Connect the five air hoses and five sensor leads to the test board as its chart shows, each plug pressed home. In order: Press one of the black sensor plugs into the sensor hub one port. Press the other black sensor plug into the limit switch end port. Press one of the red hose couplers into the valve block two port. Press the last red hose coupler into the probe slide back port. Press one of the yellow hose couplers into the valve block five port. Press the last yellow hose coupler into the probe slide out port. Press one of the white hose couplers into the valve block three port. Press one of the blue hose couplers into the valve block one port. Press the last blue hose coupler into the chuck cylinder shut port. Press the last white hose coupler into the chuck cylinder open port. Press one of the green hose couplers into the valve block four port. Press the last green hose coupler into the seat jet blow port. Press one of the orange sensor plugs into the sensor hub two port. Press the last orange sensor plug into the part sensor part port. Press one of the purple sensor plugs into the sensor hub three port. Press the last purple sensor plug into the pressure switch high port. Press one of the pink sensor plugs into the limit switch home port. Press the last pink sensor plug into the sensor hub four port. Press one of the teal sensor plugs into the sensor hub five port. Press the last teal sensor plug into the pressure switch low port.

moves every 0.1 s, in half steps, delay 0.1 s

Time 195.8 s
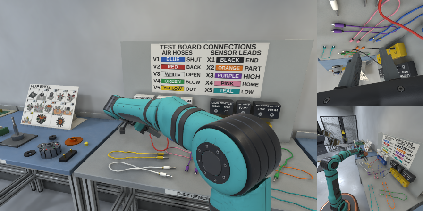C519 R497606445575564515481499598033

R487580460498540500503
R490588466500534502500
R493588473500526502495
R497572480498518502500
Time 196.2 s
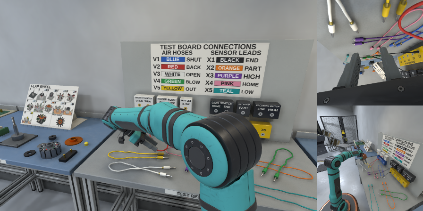C519 R495621439577564499501499600036

R500554484498512500500
R502530490498508500500
hold
hold
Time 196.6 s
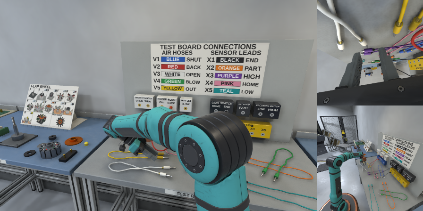C519 R495628437577564494507500600031

hold
hold
R492498506
R483500519502500500503
R467502533
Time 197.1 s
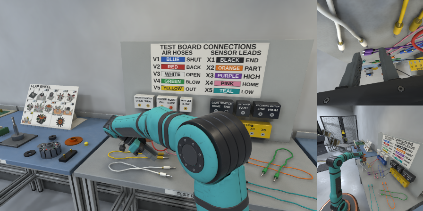C519 R494628438577564494508501600031

R459502545500502500496
R460504553
R466506559500502500494
R474512559
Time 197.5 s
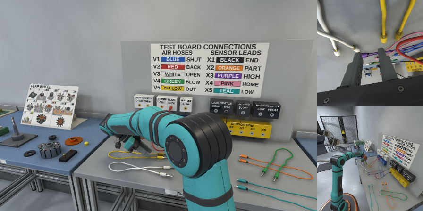C519 R487629446577564493509501600026

R480520559
R486526553
R492528546
R498524536
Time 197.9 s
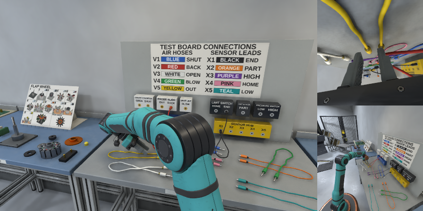C519 R483633457577564493509501600026

R501516526500500502503
R503508514
R502502504500500500495
R502498498502500500500
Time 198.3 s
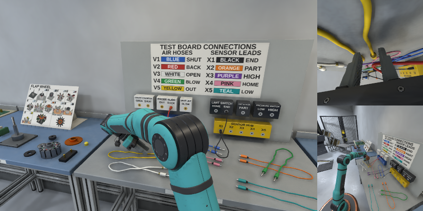C519 R483637462576564492509501600028

hold
hold
R506500498
R512504497500502500500
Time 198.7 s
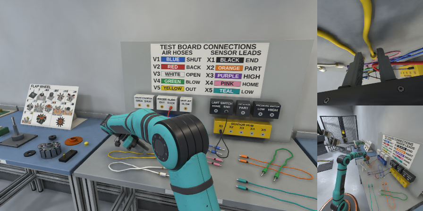C519 R483637462576564493509500600024

R522506497
R530506497
R536504494
R538502494
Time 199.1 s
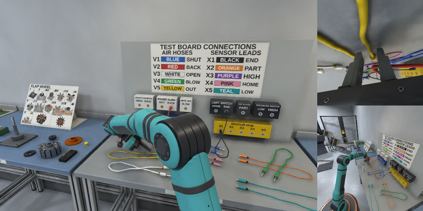C519 R488639461576564492510500599024

R536500494
R536500494
R536500494
R536498494
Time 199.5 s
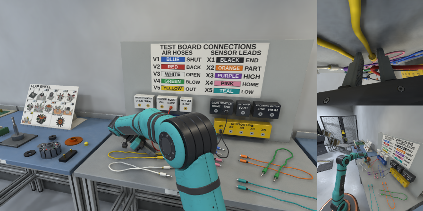C519 R493639461576564492510500599024

R534498494
R532498494
R526496495
R520496497
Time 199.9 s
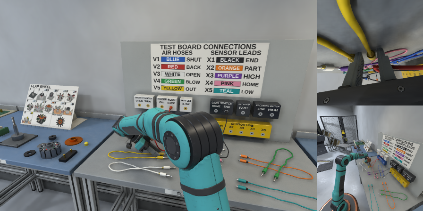C519 R499639460576564492510500600024

R514498495
hold
hold
R502496498500500500476
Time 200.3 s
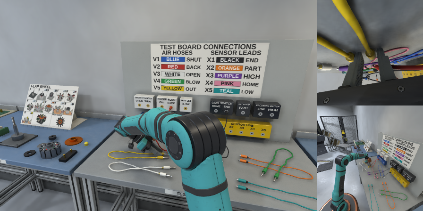C519 R501639460576564492510500600024

hold
hold
hold
R500498498
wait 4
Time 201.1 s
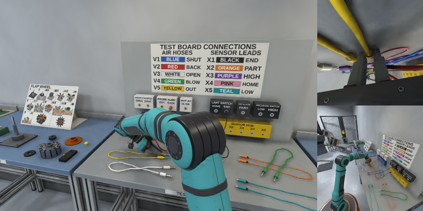C519 R501639460576564492510500600013

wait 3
R501490488
R499480476
R496466458500498502500
R499456448500494504500
R519452443500490504500
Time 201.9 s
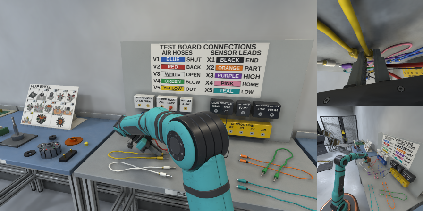C519 R500636455576564493509500600013

R542454444500488502500
R565462454500486500500
R576472466500482500500
R586476480502476500500
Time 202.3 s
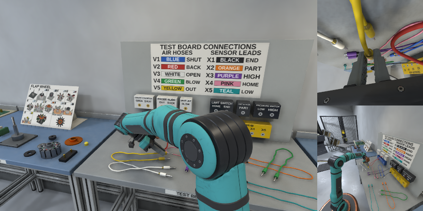C519 R508629446576565499501500600013

R588476492506470500500
R588476507510466501500
R582480519512462502500
R574484528514462501500
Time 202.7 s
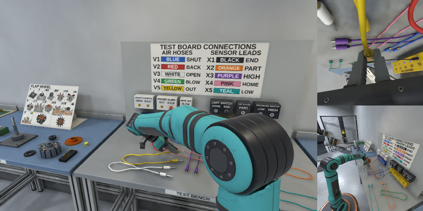C519 R523625446574566514483497599014

R566486533516460502500
R559488539516460503500
R551490540515460506500
R544492544515460507500
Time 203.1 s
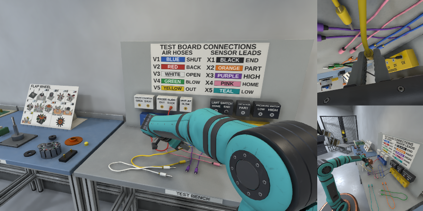C519 R534623451568564534463490593014

R536492544513460509500
R519494546514460511500
R503496548514462512500
R485498549513462513500
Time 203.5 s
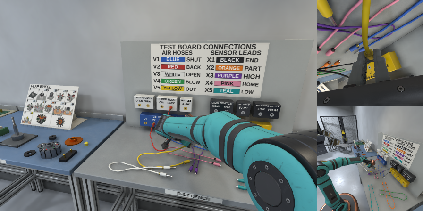C519 R540622459555564554443481580014

R472498550511462515500
R462500550511462517500
R458502552513462518500
R456504554514464517500
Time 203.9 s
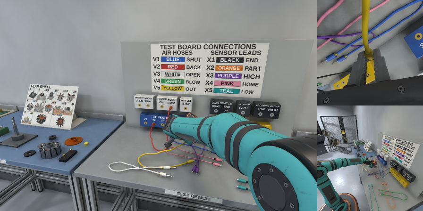C519 R537623468535564568429471564014

R455504557513462518500
R457506566512462516500
R462506572511462515500
R477506571509468509500
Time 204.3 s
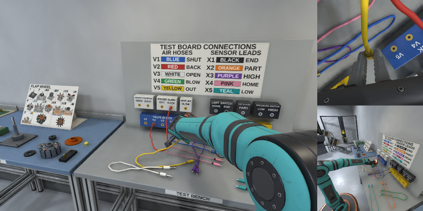C519 R529624478512561578420460544014

R491506567507474506500
R500504559505478502500
R503502556503482501500
R503498551502486499500
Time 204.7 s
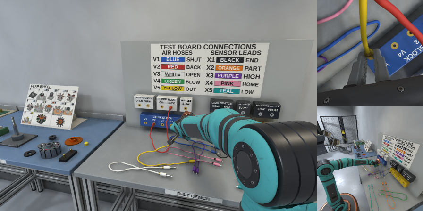C519 R526626492494558581415455526014

R504498540500490500500
R506498527
R506498517
R505498513
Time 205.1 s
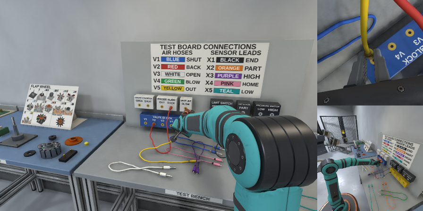C519 R527626499490558581413455522014

R504498511
R504498509
R505496507
R503496506
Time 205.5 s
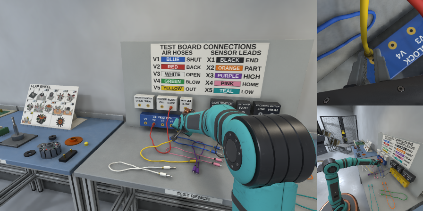C519 R527626501490558581413455522014

R503496504
hold
hold
hold
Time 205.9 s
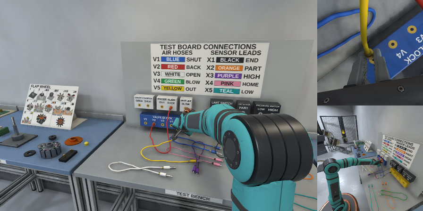C519 R528626502490558581413455522014

R502496500502500500500
R503496504
R503496506502500500500
R501496506
R501496504
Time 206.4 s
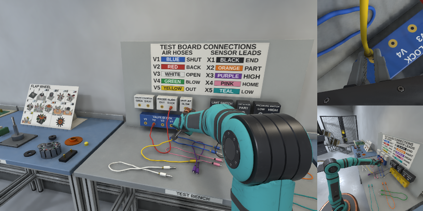C519 R528626503490557581413455521014

R501496504
R503498506
R503498507
R503498507
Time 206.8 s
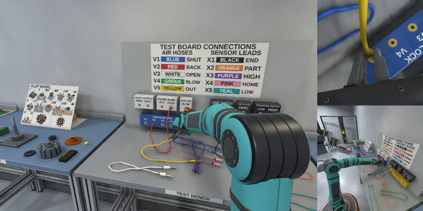C519 R528626504490557581413455521014

R503496507
R503496507
R506496509
R504496511
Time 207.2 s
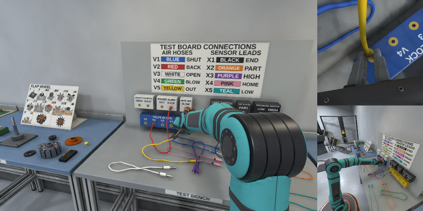C519 R529626506490557581413455521014

R504496511
R504496511
R504496511
R504496511
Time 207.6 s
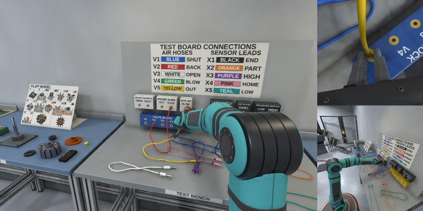C519 R529626508490558581413455521014

R504496511
R505496513
R505498515
R505498517
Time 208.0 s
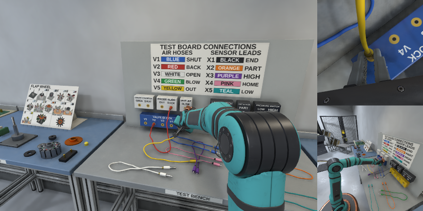C519 R530626510490558581413455521014

R505498513
R504496511
hold
R503496507
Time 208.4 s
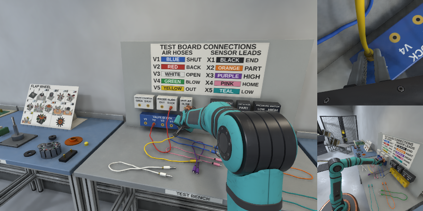C519 R530626511490558581413455521014

R503496507
R503496507
R504496511
R502496498502500500500
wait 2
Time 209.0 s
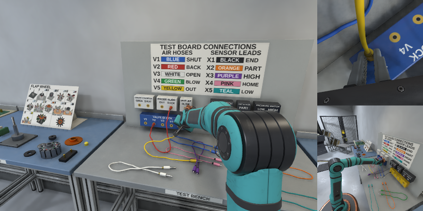C519 R530626511490558581413455521014

hold
R502496500
hold
R502496500502502500500
hold
R502496498
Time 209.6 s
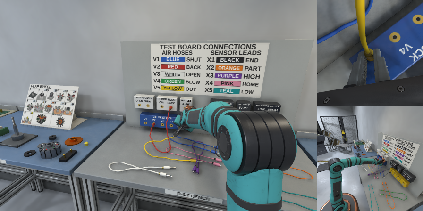C519 R530626511490558581413455521014

R502496498502500500500
hold
R501496496
R501496494
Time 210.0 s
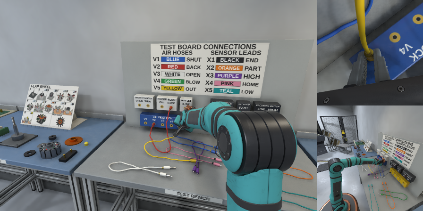C519 R530626511490558581413455521014

hold
R500496492
R502496498
hold
hold
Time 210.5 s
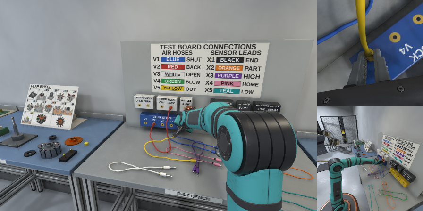C519 R530626511490557582413455521014

hold
hold
hold
R502496498502500500515
R502498498502500500514
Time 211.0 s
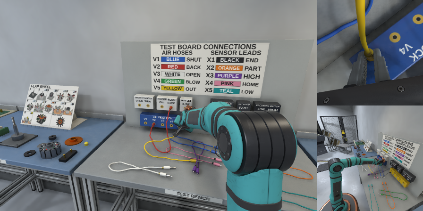C519 R530626511490557581413455521015

hold
R500498500
hold
hold
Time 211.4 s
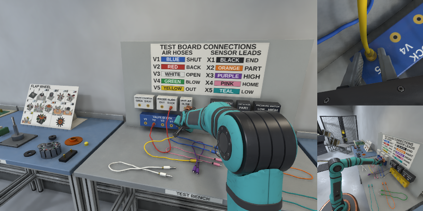C519 R530626511490557582413455521028

R501496496
R502492487
R502486479
R502476467
R502470457
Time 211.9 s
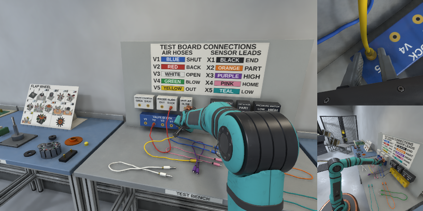C519 R531625510490557582413455521028

R503466451
R504470455
R503480471
hold
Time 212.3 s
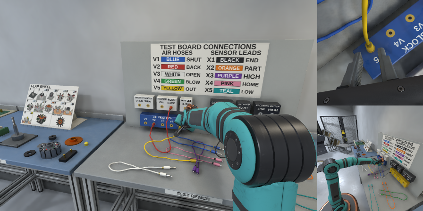C519 R531620502490557582413455521028

hold
hold
hold
R505492483497504496500
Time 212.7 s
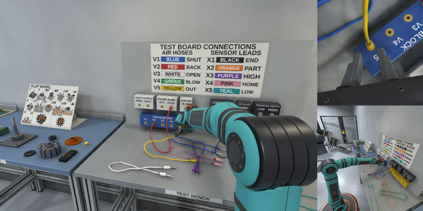C519 R531620501490557582413455521028

R510490468494510491500
R517486450493516485500
R520486442492520481500
R526486438491524480500
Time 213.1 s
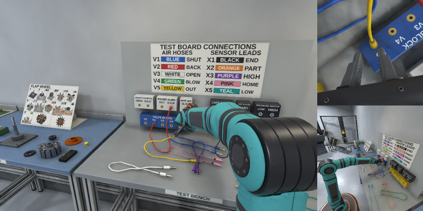C519 R533618495499560580412461528028

R529486432490528478500
R531488427488530476500
R530490425487532477500
R527492425486534478500
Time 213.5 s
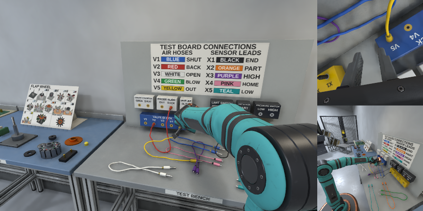C519 R538616483520563575414475544028

R521494425487536477500
R517496427487536480500
R515498429487538482500
R514498434487538485500
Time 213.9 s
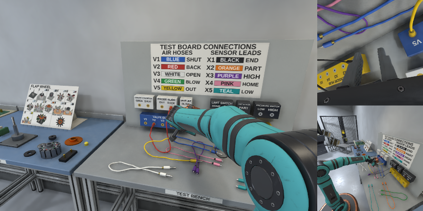C519 R541616470543565563423489563028

R510498438489540486500
R506498444491540490500
R501500448493542493500
R498504453494542495500
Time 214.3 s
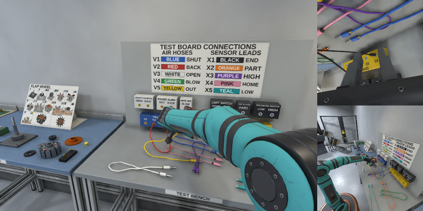C519 R543615461559564549438498578028

R495510461495542496500
R494516467496542499500
R489520471497542501500
R488524471499544502500
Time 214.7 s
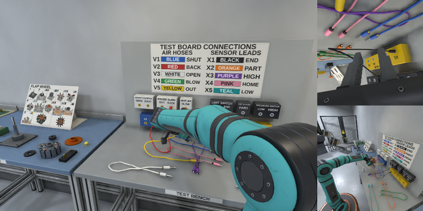C519 R542617453572563529462500593028

R486526472501544503500
R486528472501544503500
R487532474499542502500
R486536477498540502500
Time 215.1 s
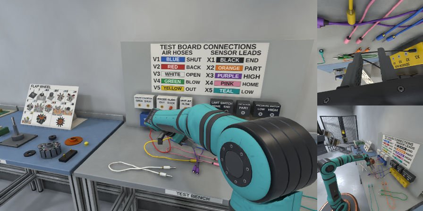C519 R540621449576564513484499599028

R487540480498536502500
R489540483498530502504
R494538488500524502500
R496528492500516502497
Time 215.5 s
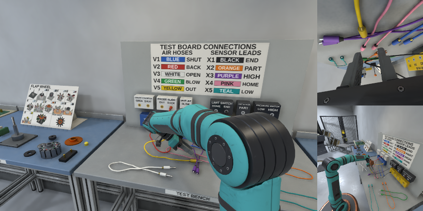C519 R537629446577564494509499600032

R500516496
R500504496
hold
hold
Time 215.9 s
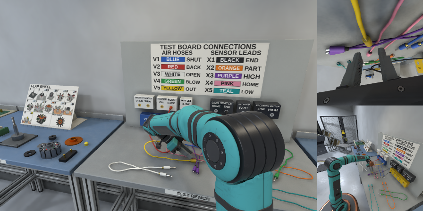C519 R537632445576564490514499599029

hold
R506502497500500500495
R510506497
R512514497498500500500
R514520497
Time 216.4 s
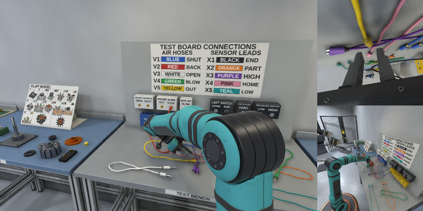C519 R538633445576564490514499599024

R512524497
R510524497
R506518497
R504512498
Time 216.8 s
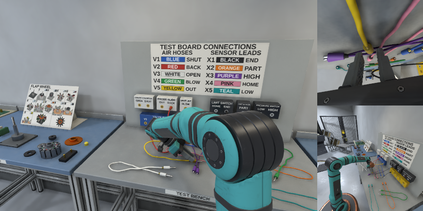C519 R539637445576564489514500599024

R504504498
hold
R502498498
R502498498500500500477
